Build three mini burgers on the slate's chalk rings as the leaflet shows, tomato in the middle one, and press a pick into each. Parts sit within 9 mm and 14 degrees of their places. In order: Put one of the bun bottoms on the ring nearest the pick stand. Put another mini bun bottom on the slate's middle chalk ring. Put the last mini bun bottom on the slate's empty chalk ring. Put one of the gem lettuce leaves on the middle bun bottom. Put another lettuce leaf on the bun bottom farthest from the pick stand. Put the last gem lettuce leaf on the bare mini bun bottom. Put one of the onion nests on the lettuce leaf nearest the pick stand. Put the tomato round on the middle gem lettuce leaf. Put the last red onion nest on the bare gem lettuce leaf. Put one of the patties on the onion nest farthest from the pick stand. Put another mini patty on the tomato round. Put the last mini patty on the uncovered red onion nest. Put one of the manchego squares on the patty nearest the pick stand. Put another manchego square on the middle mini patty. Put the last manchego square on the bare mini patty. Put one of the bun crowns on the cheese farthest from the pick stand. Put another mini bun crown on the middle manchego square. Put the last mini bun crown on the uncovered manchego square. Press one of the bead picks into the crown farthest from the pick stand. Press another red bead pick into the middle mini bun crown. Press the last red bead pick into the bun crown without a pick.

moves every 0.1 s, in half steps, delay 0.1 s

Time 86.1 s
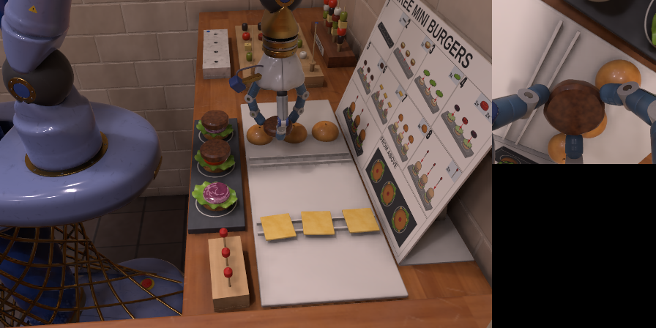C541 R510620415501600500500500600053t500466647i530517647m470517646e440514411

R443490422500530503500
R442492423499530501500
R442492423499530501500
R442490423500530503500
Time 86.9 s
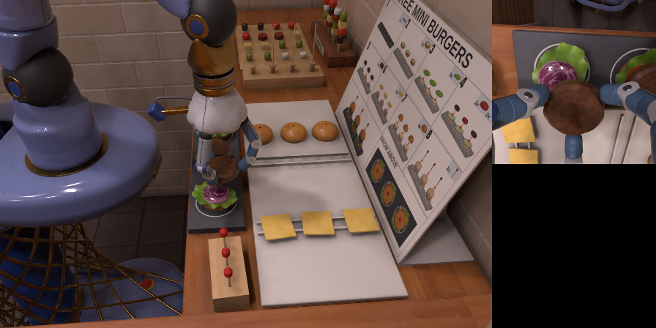C541 R486620382501600501544499590053t500466647i530517647m470517646e425510408

R492532488499508501500
R499520499499504501500
hold
hold
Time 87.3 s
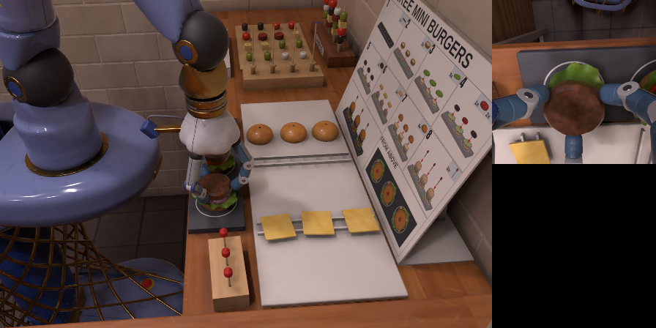C541 R485625381500600500548500588053t500466647i530517646m470517646e427510407

hold
R503502500t500503499i497498499m503498499
Rt500501500i499499500m501499500
R500502500t500499500i501500500m499500500
R500498500t500499500i501501500m499501500
R500480500500502500500t500498500i502501500m498501500
R504464499500508500500t500497500i502501500m498501500
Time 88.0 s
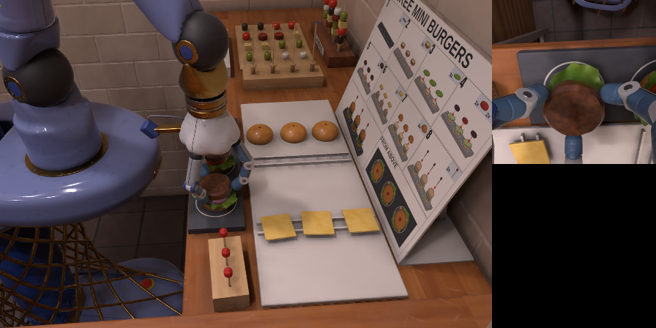C541 R485624381500600500548500588056t500465647i531518647m469518646e426510407

R513466494500522500500t500494500i505503500m495503500
R525478486500532500500i504502500m496502500
R532494482500536500500m497502500
R536504481500538500500
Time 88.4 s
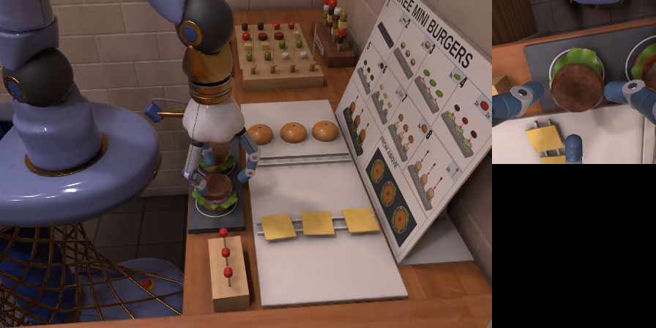C541 R488618379500600500561500580065t500460647i535520647m465520646e426510407

R536508481500536500500
R535510482500536500500
R535510482500538500500
R535510482500536500500
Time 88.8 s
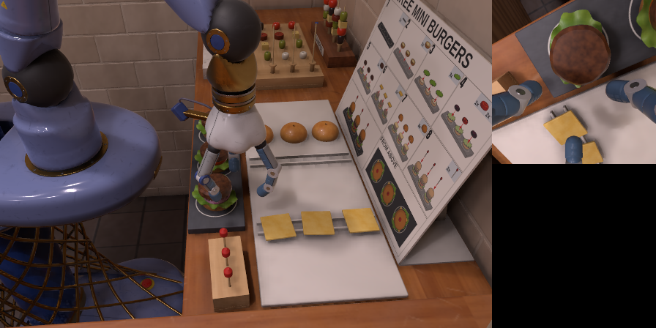C541 R496620375500600500581500559067t500459647i536520646m464521646e434513404

R535510479499536499500
R535508479499536499500
R536508481500536497500
R536510481500538497500
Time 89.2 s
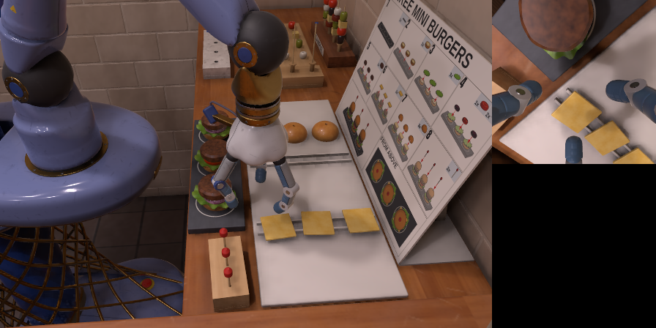C541 R504622371499600500594501534067t500459647i536520646m464521646e442516401

R535510482500538500500
R532508482500534500500
R520504490499520499500
hold
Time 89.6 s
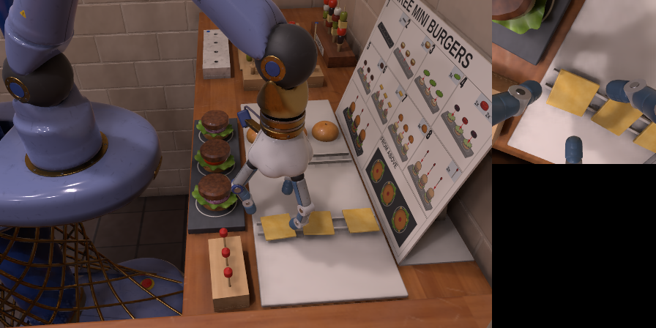C541 R512624366499600500600501504067t500459647i536520646m464521646e450521399

hold
hold
R496524498
R494546500
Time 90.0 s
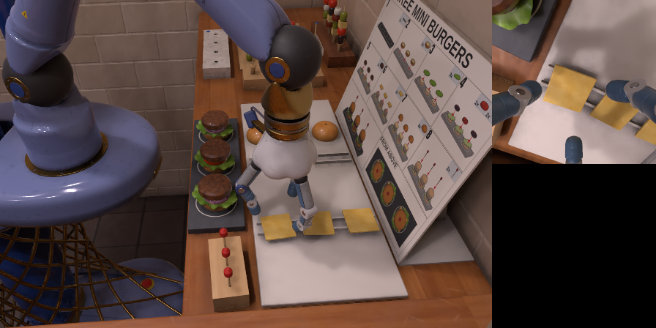C541 R512624366500600500600500503067t500459647i536520646m464521646e450521399

R497544500
R497532500
R499516501
R500504500
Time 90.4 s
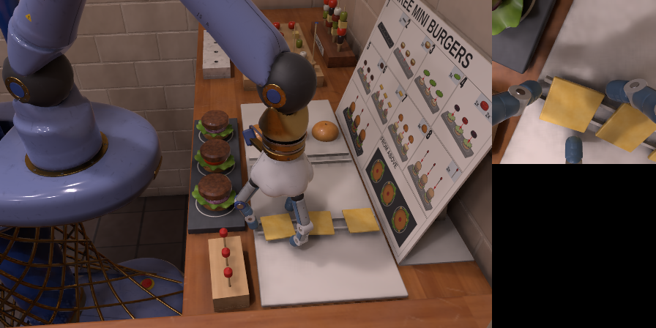C541 R512633366500600500600500503067t500459647i536520646m464521646e453523398

R500500500
hold
Rt500503500i498499500m502499500
Rt500505500i496498500m504498500
Rt500505500i496498500
Rt500506500i496498500m504498500
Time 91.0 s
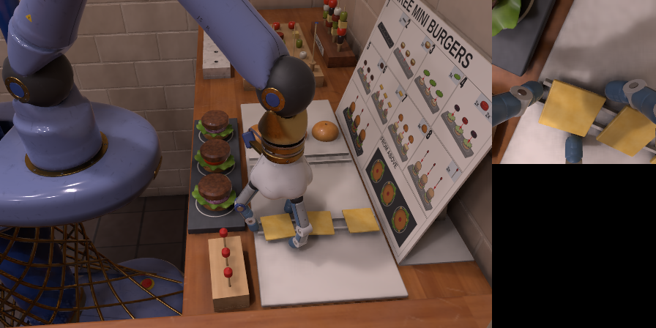C541 R512634366500600500600500503063t500461647i535520647m465520646e453523398

Rt500506500i496498500m504498500
Rt500506500i499500500m500500501
Rt500502499i496498499m504498499
hold
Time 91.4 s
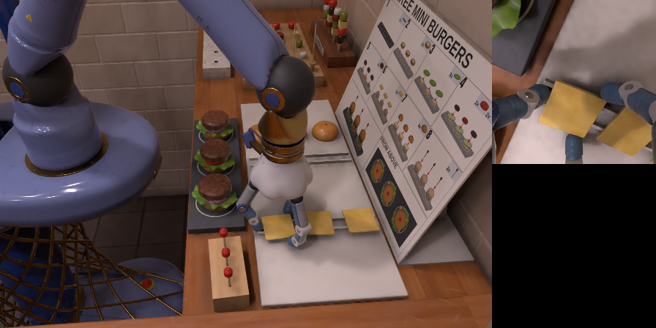C541 R512634366500600500600500503055t500468647i532518647m467519647e453523398

R500498500t500502499i494497499m508496498
R500490500i494498499m507497499
R500480500i494499499m505498499
R500466500m505498499
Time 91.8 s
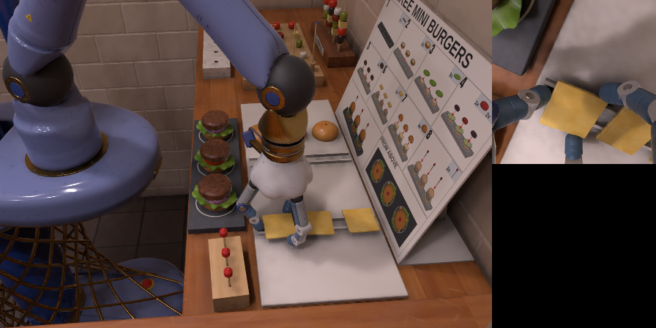C541 R512633366500600500600500503053t500468646i531517646m469518646e453523398

R500458500
R500472500
R500490500
hold
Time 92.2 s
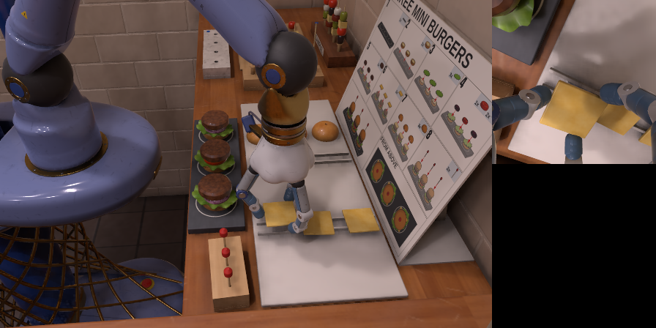C541 R512626366500600499600500503053t500468646i531517646m468518647e450521399

hold
R487482506
R471468515500502500500
R449468530
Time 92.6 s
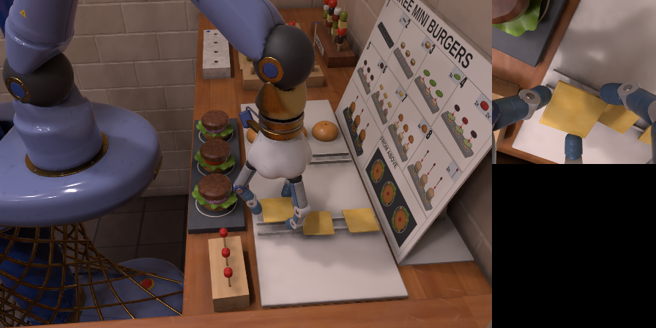C541 R510623367500600499600500503053t500468646i531517646m468518647e448520400

R433478539501504501500
R424484541501504501500
R423486543501504501500
R430494539
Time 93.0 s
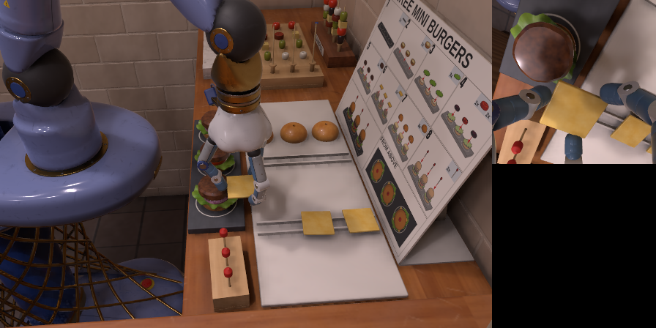C541 R495619376501600499600499500053t500468646i531517646m468518647e435513406

R442506534501502501500
R466518519
R488526508
R499518501
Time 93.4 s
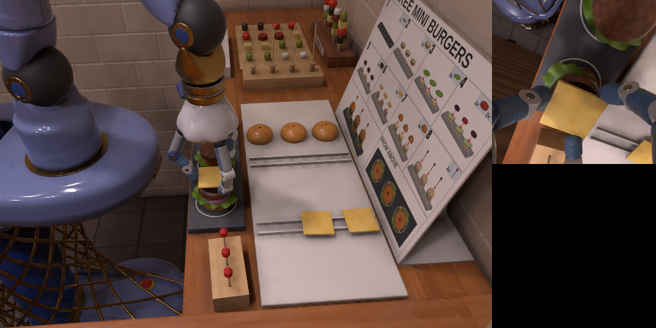C541 R484621381501600500600499499053t500468646i531517646m468518647e424509409

hold
R499500501500502500500
R500500500
hold
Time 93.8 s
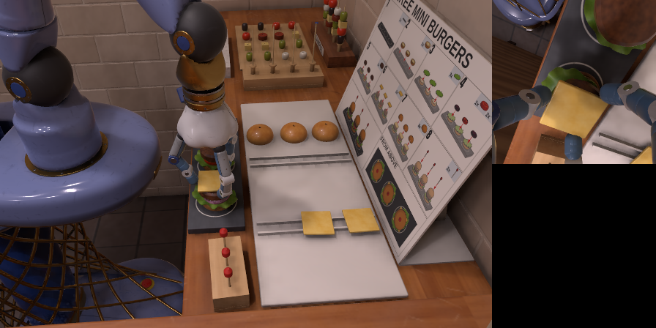C541 R484622382500600500600500498053t500468646i531517646m468518647e426510409

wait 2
R500500500t500501500i497500500m503499500
R500502500t500501500i499500500m501500500
Rt500499500i501500500m499500500
R500496500t500498500i502501500m499501500
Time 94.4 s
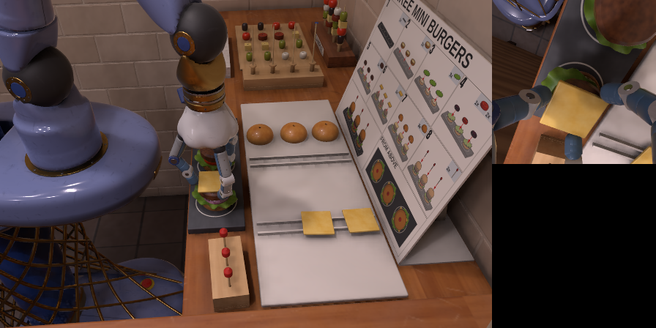C541 R484623382500600500600500498054t500468646i531518647m468518647e426510409

R501480499t500497500i502501500m498501500
R509464498500498500500t500497500i502502500m498502500
R535468491t500493500i504503500m496503500
R563480481500496500500t500493500i503502500m498502500
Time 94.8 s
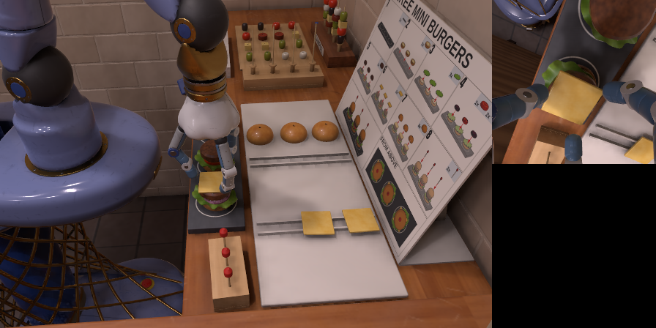C541 R488617381500600500600500499061t500463647i534520647m465520647e426510409

R579500475500494500500t500495500
R585514472
R588522472499496499500
R588522472499494499500
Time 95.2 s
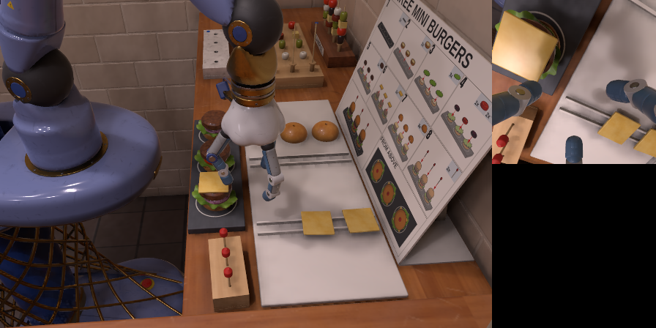C541 R504618375500600500600500502067t500459647i536521647m464521647e438514405

R588522472
R586522474499496499500
R576520477499496499500
R559516482
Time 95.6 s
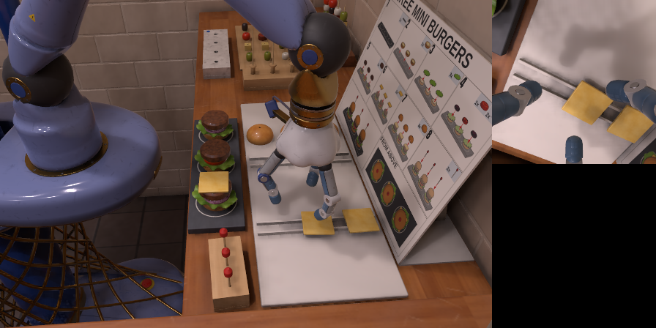C541 R525623369499600500600501506067t500459647i536521647m464521647e458526399

R532508488500498497500
hold
hold
hold
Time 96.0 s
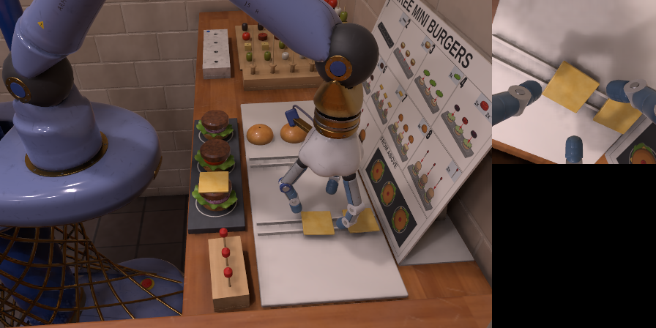C541 R529624368500600500600500507067t500459647i536521647m464521647e460529397

R497516500500504500500
R495532497500508500500
R495532497
R499526499
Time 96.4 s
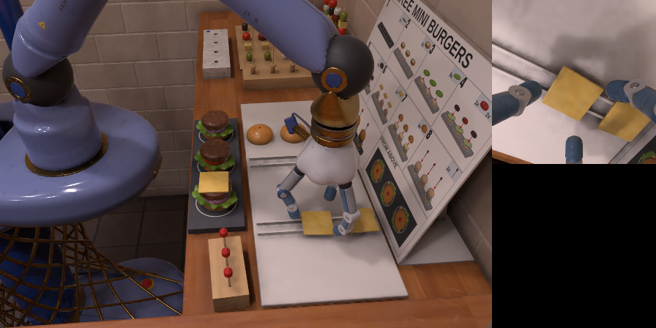C541 R528629367500600500600500503067t500459647i536521647m464521647e461529397

R500522500
R500520500
R499512501
hold
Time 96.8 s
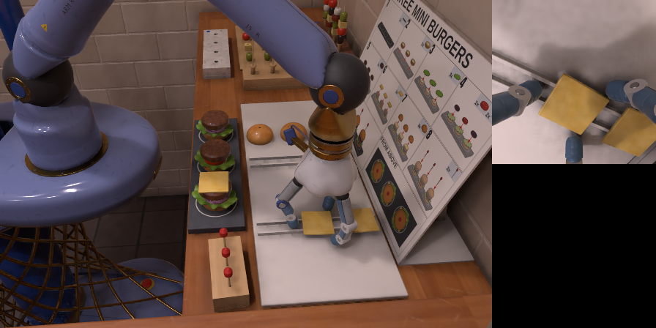C541 R528634367500600500600500503067t500459647i536521647m464521647e463531397

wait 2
Rt500503500i497499500m503498500
Rt500505500i495497500m505497500
Rt500505500
Rt500505500i495497500m505497500
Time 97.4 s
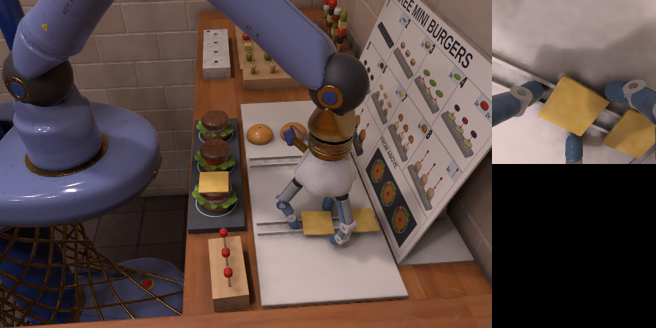C541 R528634367500600500600500503060t500462647i533519647m467519647e463531397

Rt500505500i499499500m502499500
Rt500505500m501500500
Rt500501500i496498499m504498499
R500492500t500501499i494497498m506497498
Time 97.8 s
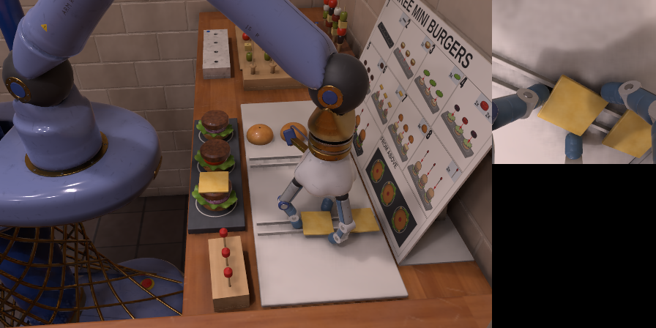C541 R528634367500600500600500503055t500467647i532518647m468518647e463531397

R499480499
R499466499i495498499
R500458500i495499499m505499499
R501470501
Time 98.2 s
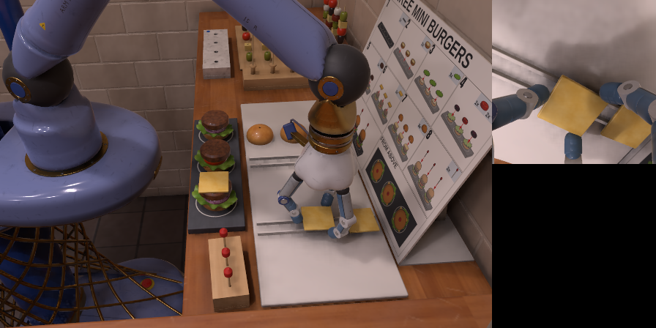C541 R528629367500600500600500503054t500466646i531517646m469517647e461530397

R500490500
hold
hold
R485484513
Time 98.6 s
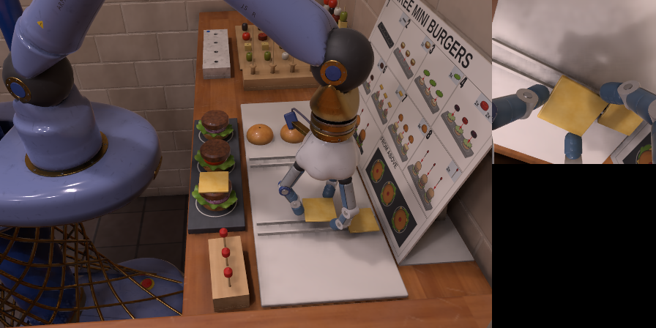C541 R528626367500600500600500503054t500466646i531517646m469517647e460529397

R469470528
R448474544
R435488556500498500500
R427492563
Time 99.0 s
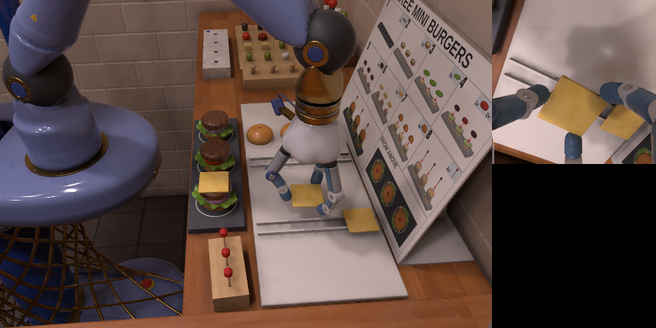C541 R521622373500600500600500503054t500466646i531517646m469517647e454523401

R423494564501498501500i495500499
R423494564501496501500
R424494565
R424494565500498503500
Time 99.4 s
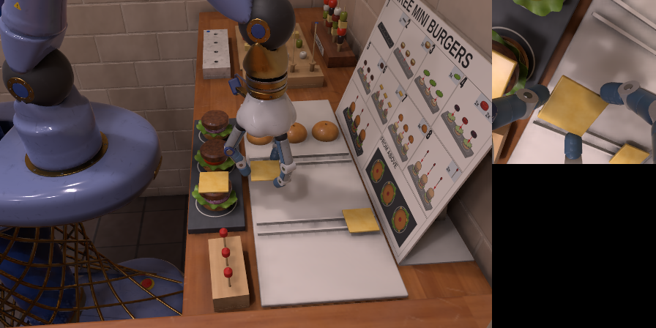C541 R505620387501600499600499506054t500466646i531517646m469517647e438514408

R426494564i495499499
R430496560503498503500
R439498552
R463510533501498501500m505500499
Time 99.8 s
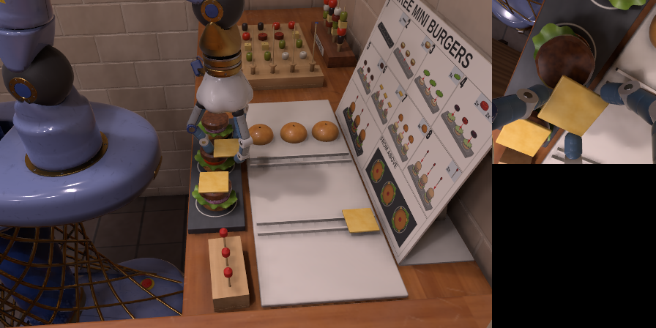C541 R487619402501600499600499507054t500466646i531518646m469517647e420508414

R482522516
R494518505
hold
hold
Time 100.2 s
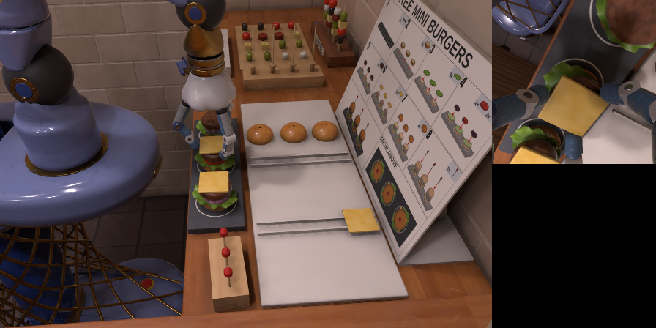C541 R483622406500600500600500508054t500466646i531518646m469518647e420508414

hold
Ri496499499m504499499
R500502500t500501500i499500500m501500500
Rt500499500i501500500m499500500
R500498500t500498500i501501500m499501500
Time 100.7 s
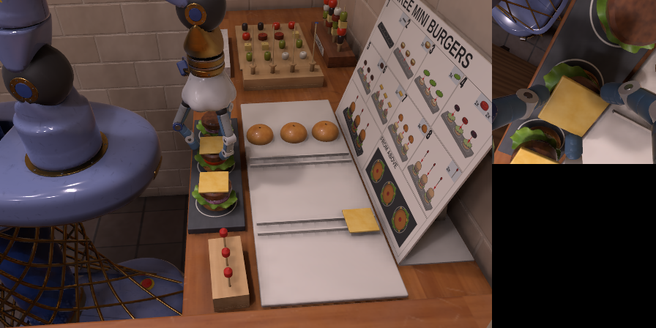C541 R483623406500600500600500508055t500467646i532518647m469518647e420508414

R504480499t500497500i502501500m498501500
R513464494t500497500i502502500m498502500
R538472477t500495500i504502500m496502500
R567492461i502502500m497502500
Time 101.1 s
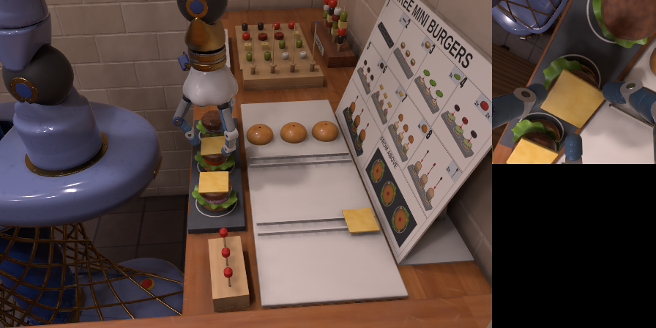C541 R485617404500600500600500508060t500463646i534519647m466519647e420508414

R583504452500502500500t500497500
R585508451t500498500
R585510451
R586512449
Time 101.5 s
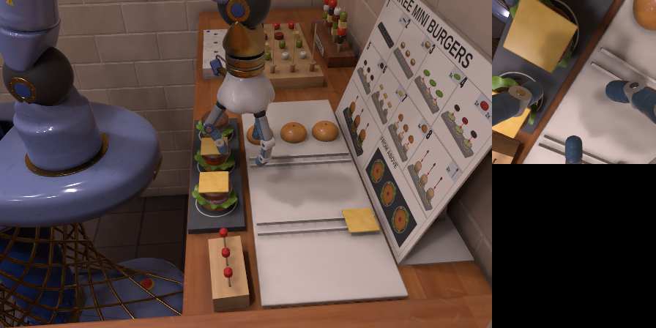C541 R501618396499600500600500507066t500459646i536520647m464520647e434512411

R586512449499502499500
R586512449
R586512452
R585512451
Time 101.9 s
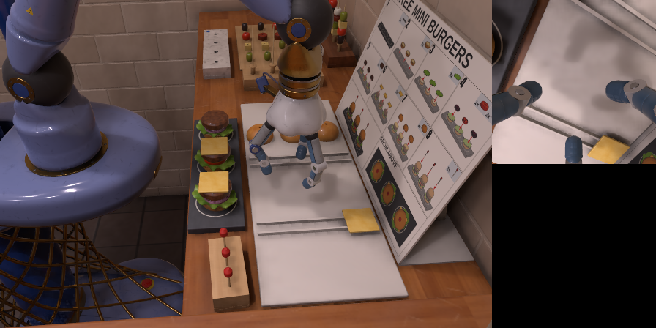C541 R522621383499600500600501506066t500459646i535521647m464521647e455523404

R586512449
R586512452497502497500
R574510460
R557508468
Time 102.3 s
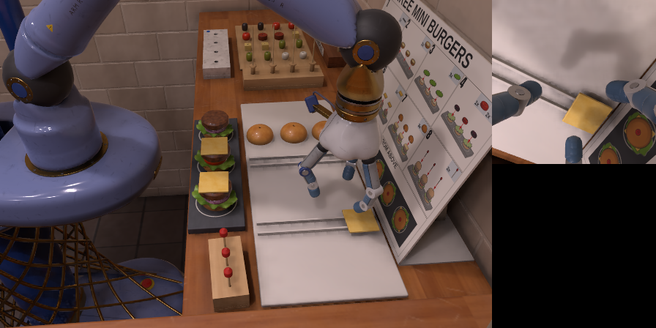C541 R539623373499600500600501505066t500459646i535521647m464521647e467534399

R532504482500500497500
R510502493
hold
hold
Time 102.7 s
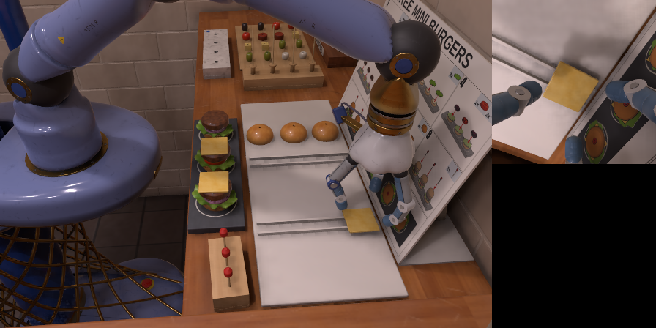C541 R547624369500600500600500505066t500459646i535521647m464521647e473542396

R497516503500498500500
R491530502500494500500
R494530500
R497526500
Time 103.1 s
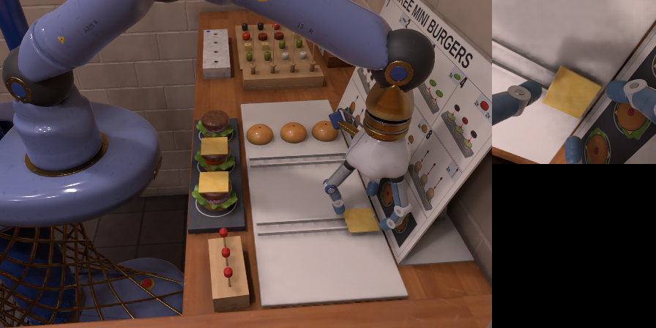C541 R546629369500600500600500508066t500459646i535521647m464521647e473542395

R500524500
R500520500
R500512500
hold
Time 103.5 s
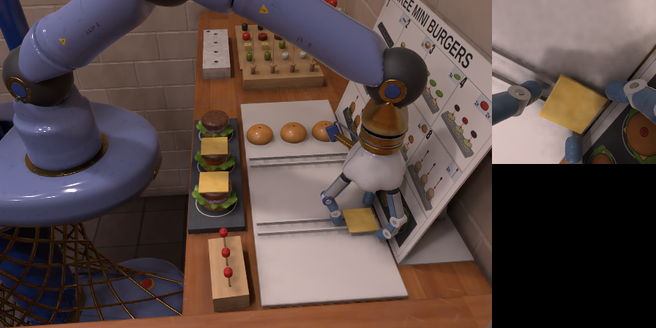C541 R546633369500600500600500508066t500459646i535521647m464521647e474543395

hold
Rt500502501i498499500m503499500
Rt500504501i496497500m505498500
Rt500504500
Rt500505500i496497500m504497500
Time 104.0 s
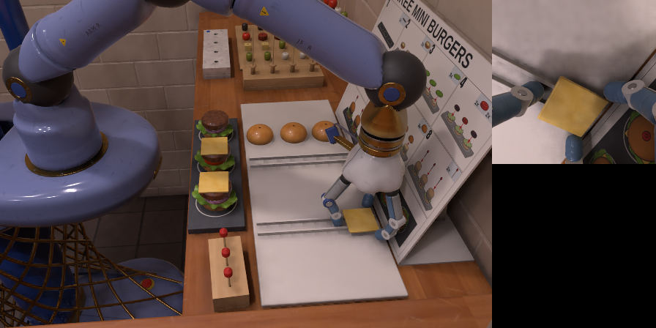C541 R546634369500600500600500508059t500462647i533518647m468519647e474543395

Rt500506500i495498500m504497500
Ri500501500m500499500
Rt500501500i498500500m502499500
Rt500502499i495497499m505498499
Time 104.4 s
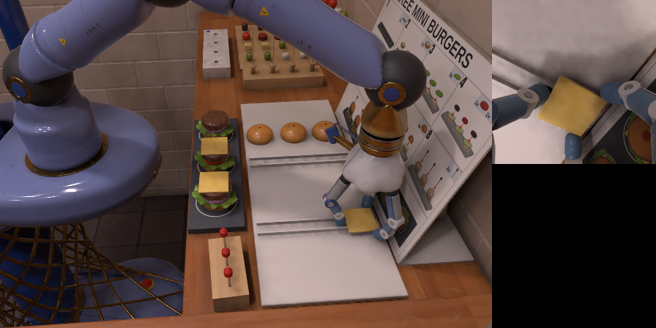C541 R546634369500600500600500508056t500466647i532518647m468518647e474543395

R500498500t500502499i495497499
R500490500t500503499i495497499m506497499
R500480500i495498499
R499466501
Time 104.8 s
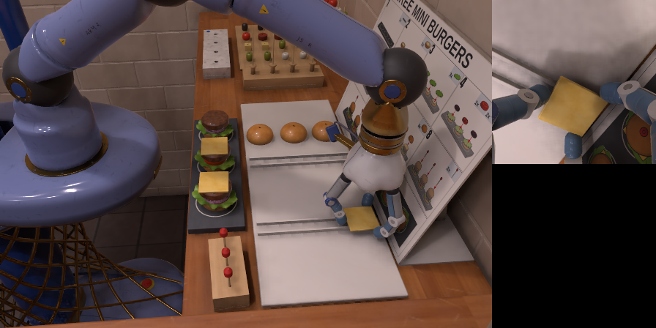C541 R546632369500600500600500508054t500467646i532517647m469517647e473543395

R499458501m505498499
R500472500
R501490499
hold
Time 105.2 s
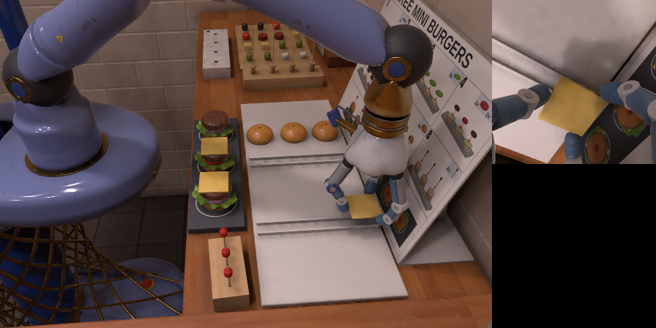C541 R546626369500600500600500508054t500467646i532517647m469517647e472541396

hold
R481490517
R458482537
R440482556
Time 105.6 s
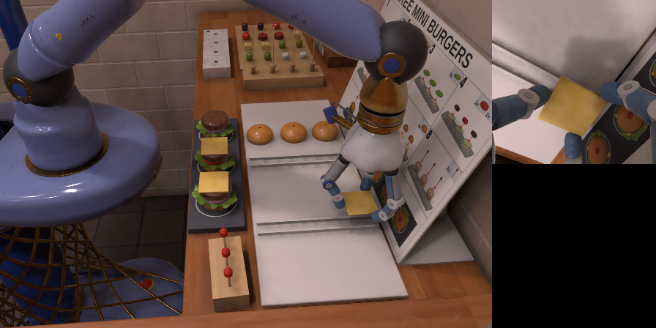C541 R541624373500600500600500508054t500467646i532517647m469517647e468535398

R430488566500502500500
R425490572
R422488575i494499499
R421490574
